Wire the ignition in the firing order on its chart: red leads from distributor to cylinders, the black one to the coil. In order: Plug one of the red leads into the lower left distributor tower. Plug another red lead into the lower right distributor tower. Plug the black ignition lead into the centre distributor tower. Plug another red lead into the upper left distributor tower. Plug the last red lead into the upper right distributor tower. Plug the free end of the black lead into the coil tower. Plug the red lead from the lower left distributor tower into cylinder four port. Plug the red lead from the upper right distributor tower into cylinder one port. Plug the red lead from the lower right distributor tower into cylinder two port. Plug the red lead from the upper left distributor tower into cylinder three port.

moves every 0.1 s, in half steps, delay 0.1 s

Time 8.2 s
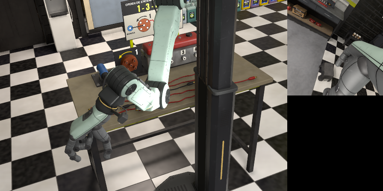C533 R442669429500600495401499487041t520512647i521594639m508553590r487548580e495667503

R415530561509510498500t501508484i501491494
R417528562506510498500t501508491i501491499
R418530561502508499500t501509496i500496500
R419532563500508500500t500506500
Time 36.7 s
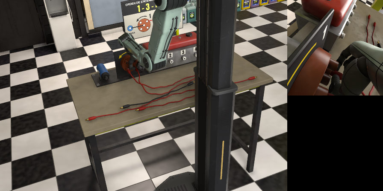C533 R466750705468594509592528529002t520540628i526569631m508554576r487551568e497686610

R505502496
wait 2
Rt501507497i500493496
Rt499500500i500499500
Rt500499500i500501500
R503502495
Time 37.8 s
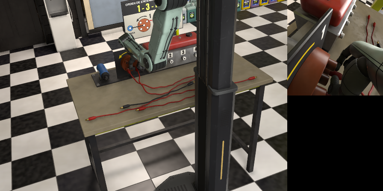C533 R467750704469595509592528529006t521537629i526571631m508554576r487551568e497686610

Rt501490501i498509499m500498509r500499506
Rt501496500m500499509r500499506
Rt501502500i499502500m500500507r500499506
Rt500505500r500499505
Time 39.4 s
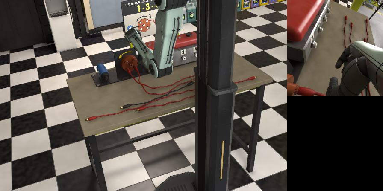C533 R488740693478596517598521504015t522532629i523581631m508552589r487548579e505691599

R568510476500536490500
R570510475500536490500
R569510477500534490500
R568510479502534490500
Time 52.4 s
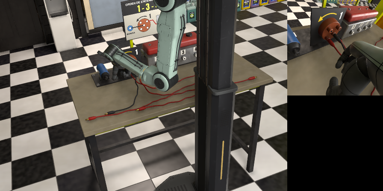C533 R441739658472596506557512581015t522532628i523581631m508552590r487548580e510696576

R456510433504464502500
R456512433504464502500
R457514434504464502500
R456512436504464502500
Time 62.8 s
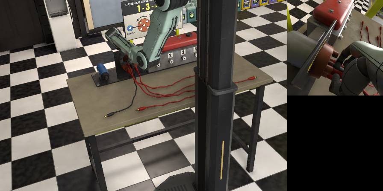C533 R453737700475596511593521530001t520542628i526571631m508554575r487551567e489683611

R503504495
R504504492
hold
hold
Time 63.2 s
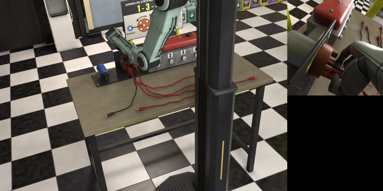C533 R453737700475596510593521530001t522542628i526571631m508554575r487551567e490684611

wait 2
Rt501506497i500493497
Rt499500500i500499500
Rt500499500i500501500
hold
Rt500499500i500501500
Ri500501500
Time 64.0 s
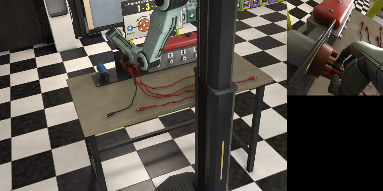C533 R454737700475596510593521530004t522540628i526572631m508554575r487551567e490684610

Rt500495501i500505500m500500501r500500501
Rt500491502i499510499m500499506r500498506
Rt500490502i497508499m500499507r500499506
Rt500496500i497504500m500500507r500499506
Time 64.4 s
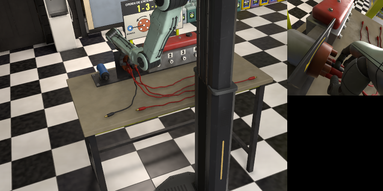C533 R454738699475596510593521530014t522533630i526580630m508553579r487550571e490684610

Rt500501499i498500500m500500507r500499506
Rm500499506r500499505
R504490499i500499500m500499505r500499504
R507472497
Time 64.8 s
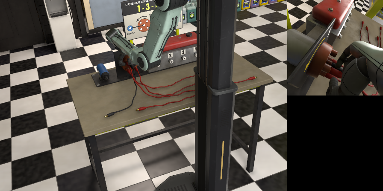C533 R454737699475596510593521530016t522532629i523581630m508553588r487549578e490684610

R515454483t501500500
R520440461500498500500
R523454446502488499500
R520488442503476500500
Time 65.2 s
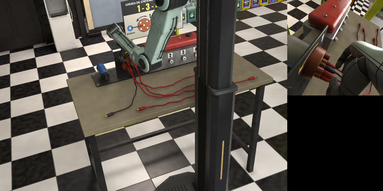C533 R457727694475596510592521532015t522532629i523581630m508552589r487548579e494687604

R519514444504468499500
R518520446506466501500
R518520446506464501500
R518518446506464501500
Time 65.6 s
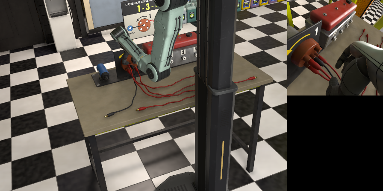C533 R461729681472596507582519554015t522532629i523581630m508552589r487548579e505694588

R517516445506466501500
R514518445506466501500
R514518445506466501500
R514518445506466501500
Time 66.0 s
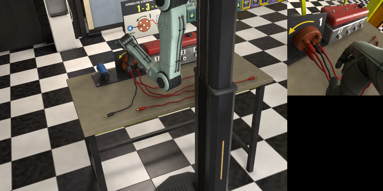C533 R465733669471596504564516575015t522532629i523581630m508552589r487548579e517696572

R516518446507466502500
R517518448507466502500
R520518448506466501500
R518518446506466501500
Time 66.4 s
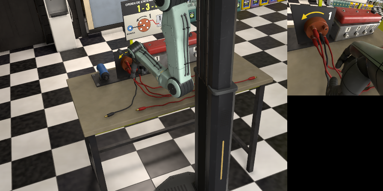C533 R469737657470595501541512590015t522532629i523581630m508552589r487548579e528695557

R516518446507466502500
R516520446507466502500
R516518446506466501500
R514518445504466502500
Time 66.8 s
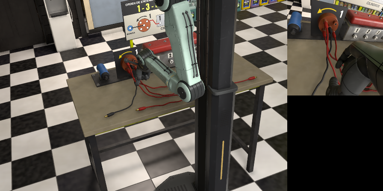C533 R472741644470595497516508598015t522532629i523581630m508552589r487548579e537690542

R513518446504466502500
R514516447506466501500
R515516449507466502500
R517518451504468502500
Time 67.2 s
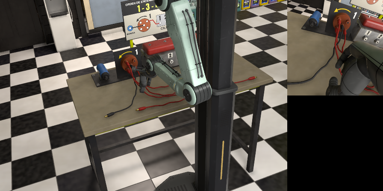C533 R475744632471596493489504599015t522532629i523581630m508552589r487548579e539685528

R513528456504472502500
R509548467504478502500
R506560479503486500500
R502552493500494500500
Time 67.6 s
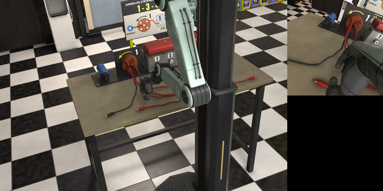C533 R478753624472596491470500595015t522532629i523581630m508552589r487548579e535682521

R500534500
R501516502
hold
hold
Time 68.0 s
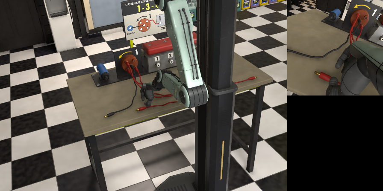C533 R478759623472596491468500595015t522532629i523581630m508552589r487548579e534683522

R488510494
R478522489500498500500
R478530489
R481536489t500501500i500498500
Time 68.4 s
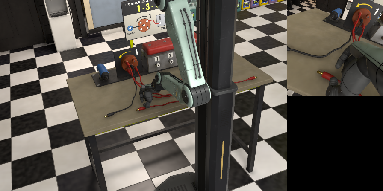C533 R475762622473596490468500595015t522532629i523581630m508552589r487548579e539683525

R489534493i500499500
R497528497t500503499i500497499m500500499r500500499
R500516500t500501500i500499500m500500501r500500501
hold
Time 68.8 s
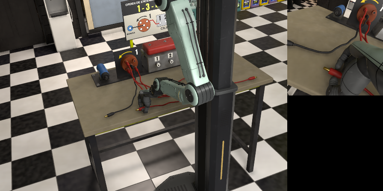C533 R474769621472596490468500595013t523533629i523579630m508552589r487548579e540684528

Rt500502499i500498499m500500499r500500499
Rt500504498i501496498m500499496r500500496
Rt500505498i501494498
Rt500505499i501495499m500500496r500500496
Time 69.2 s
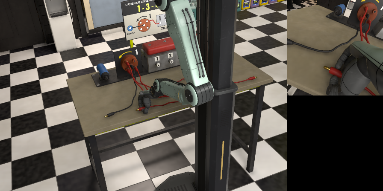C533 R474770621472596490468500595008t523537627i524576629m508552587r487549577e540684528

Rt500500502i500500502m500501503r500500503
Rt499496502i499502502
Rt500498500i500500501m500501503r500500503
Rt500503498i500495498m500500497r500501498
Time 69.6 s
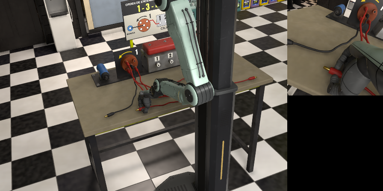C533 R474769621472596490468500595008t522537629i524575630m508552589r487548579e540684528

Rt501507497i501493497r500500496
Rt501506499m500500496
Rm500500496r500500497
Rm500500496r500500497
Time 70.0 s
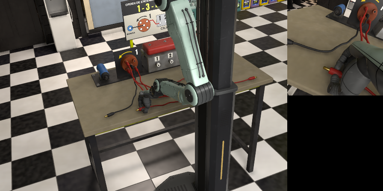C533 R474770621472596490468500595003t523539627i524572629m508552584r487549575e540684528

Rt500505499i501495499m500500496r500500497
Rt500505498m500500496r500501497
Rt500506498m500500496r500501497
Ri501494498r500501497
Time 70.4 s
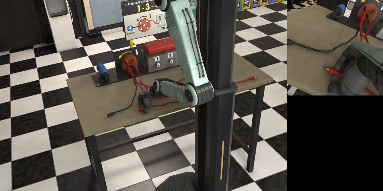C533 R474769621472596490468500595003t522540628i524571630m508552579r487549571e540684528

R500496500t501507497i501493497m500501498r500501497
R499480498t501508497i501492497
R500460500500502500500t501509496i501492496m500501499r500502498
R501440507498506501500m500501499
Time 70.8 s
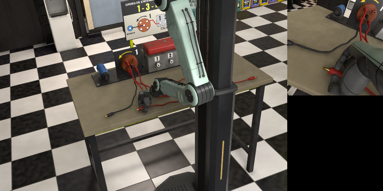C533 R473766621472596491468500595003t522540628i524571630m508553577r487551568e541683527

R501430517496512501500
R500444531493522501500
R498468545490530500500
R497478554488532502500
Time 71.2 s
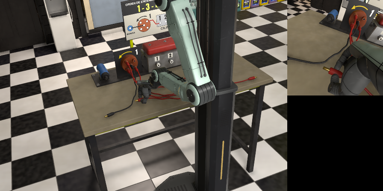C533 R474753626470595491481504598003t522540628i524571630m508554576r487552567e541685529

R498480555488534502500
R500478554488534502500
R499478552490532500500
R499478552490532500500
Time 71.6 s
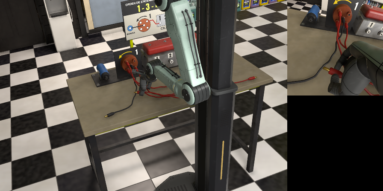C533 R473749638466593490506513599003t522540628i524571630m508554576r487552567e536690539

R499480552490534500500
R497482551490534500500
R496482549488534502500
R499480550488532502500
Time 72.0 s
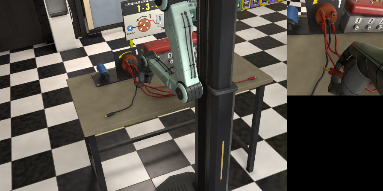C533 R473744649462592492531521593003t522540628i524571630m508554576r487552567e529694550

R500480551490532500500
R500480551490534500500
R499478550488534502500
R497480551488532502500
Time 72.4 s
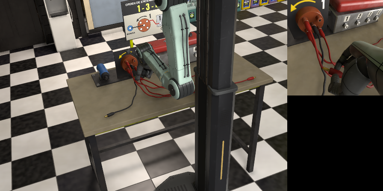C533 R472740661459591495553529579003t522541628i524571630m508554576r487552567e522696564

R497480551489532499500
R499480550489532499500
R499480550488532502500
R499480550488534502500
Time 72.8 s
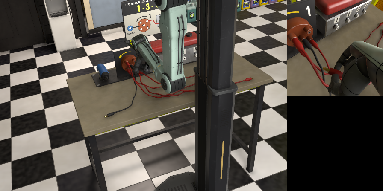C533 R472735672457590498571536561003t521541628i524571630m508554576r487552567e514696579

R497478551488534502500
R496482552488532502500
R496490555490528500500
R491508556494520499500
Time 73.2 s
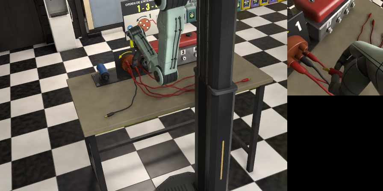C533 R471732684455589501583542537002t521541628i524571630m508554576r487552567e507693595

R487524554497510500500
R488528543
R490522529t503508497
R493512513
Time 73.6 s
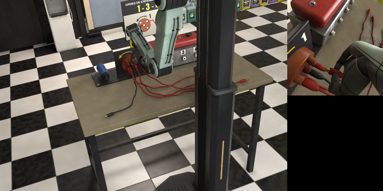C533 R469736694455589502585543530002t521541628i524571630m508554576r487552567e503690603

hold
hold
R502500499
hold
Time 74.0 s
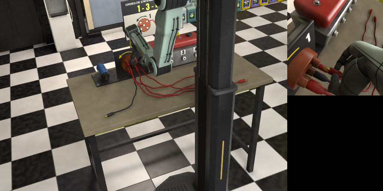C533 R468737695455589502585542531002t522541628i524571630m508554576r487552567e503690603

hold
hold
hold
hold
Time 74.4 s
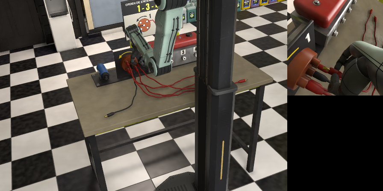C533 R468737696455589502585542531002t523541628i524571630m508554576r487552567e503690603

hold
hold
hold
hold
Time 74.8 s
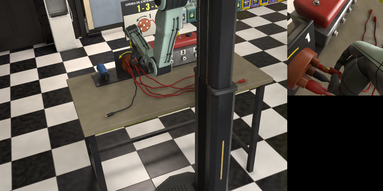C533 R468737696455589502585542531002t523541628i524571630m508554576r487552567e503690603

hold
hold
hold
hold
hold
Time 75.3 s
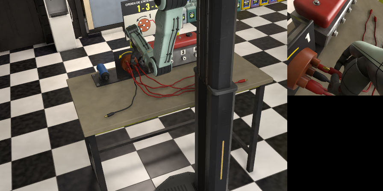C533 R468737696455589502585542531002t523541628i524571630m508554576r487552567e503690603

hold
hold
hold
hold
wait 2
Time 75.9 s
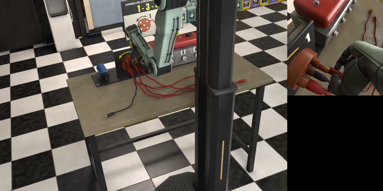C533 R468737696455589502585542531002t523541628i524571630m508554576r487552567e503690603

hold
hold
hold
hold
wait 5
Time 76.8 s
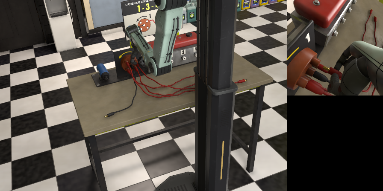C533 R468737696455589502585542531002t523541628i524571630m508554576r487552567e503690603

hold
hold
hold
hold
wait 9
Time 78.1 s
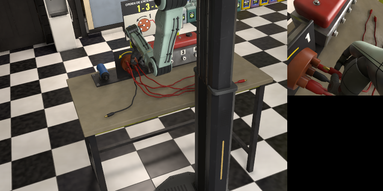C533 R468737696455589502585542531002t523541628i524571630m508554576r487552567e503690603

hold
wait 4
R500500510
R499500518
R497500518
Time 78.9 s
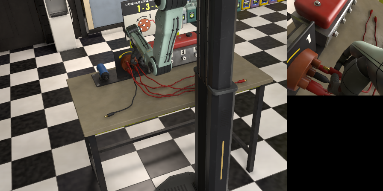C533 R468737697455589502585542531002t523541628i524571630m508554576r487552567e503689604

R496502514
R494500512t501507498i502491496
R496500511
R498500507
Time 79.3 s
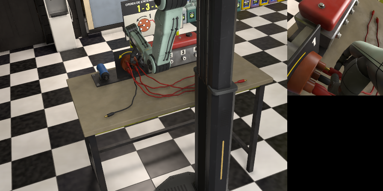C533 R467738700455589502585542531002t522541628i524571631m508554576r487552567e502688608

hold
hold
hold
hold
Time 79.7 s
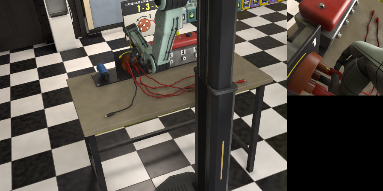C533 R467738700455589502585542531002t522541628i525571631m508554576r487552567e502688608

hold
hold
R493496511500504500500t502509496i501490494
R488492517500506500500t503511495i502488493
R486490521500506500500
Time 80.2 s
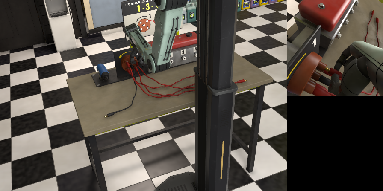C533 R467738701455589503586542529002t521541628i524571631m508554576r487552567e501687609

R483492524t504512495i503486493
R486496521500502500500
R485494523
R485496523
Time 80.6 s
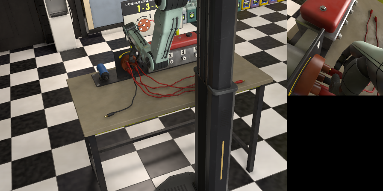C533 R465737704455589504587542526002t521542628i525571631m508554576r487552567e499685612

R486496521t503512494
R486496521
hold
R492498512
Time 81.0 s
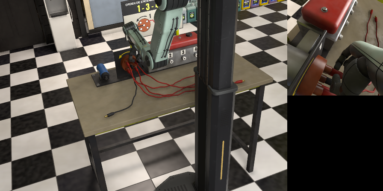C533 R465737704455589504587542526001t518542628i525572631m508554576r487552567e499685613

R497500503
R499502498
R501502494
R502502493
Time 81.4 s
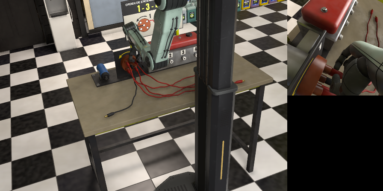C533 R465737704455589505587543526001t520542628i525571631m508554576r487552567e500686611

R502504493
hold
R502502493
hold
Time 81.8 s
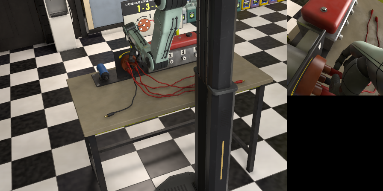C533 R466737704455589504586543527002t521541628i526571631m508554576r487552567e500686611

hold
Rt501507497i500493496
Rt500501500i500499500
Rt500499500i500501500
Rt500499500
Rt500499500i500501500
R500502497t500499500i500501500
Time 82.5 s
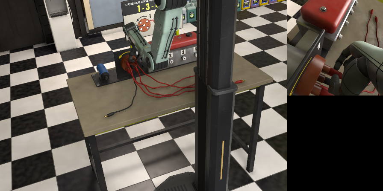C533 R466737703455589504587542527004t521540628i525572632m508554576r487552567e500686611

Rt500494501i500505500m500500501r500500501
Rt501490502i499510499m500499506r500498505
Rt501491500i498508499m500500507r500498506
Rt501497499i498504499m500500507r500499506
Rt501501499m500500507r500499507
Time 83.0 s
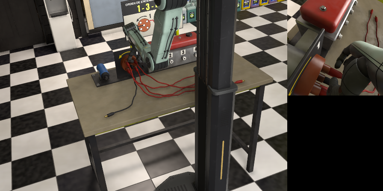C533 R466737703455589504587542527018t522530629i524581631m508554582r487550572e500686611

Ri499499500m500499506r500499506
R506490501m500499505r500498505
R514472499r500499502
R519456485500498500500
